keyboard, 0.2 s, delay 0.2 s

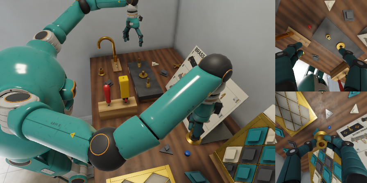R 170 460 337, -1 100 0, 31 0 95, 20, tips 0 -20 145, 12 14 146, -12 20 146. L -35 461 1008, 0 100 0, 74 0 -68, 98, tips 0 57 146, 12 -58 147, -12 -58 147. Base. Camera 692, -1 65 76, 100 2 0

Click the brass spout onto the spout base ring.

R> x15 L> a21 f1 w28 e7 x18 thumb 0 -3 0 middle 0 1 0
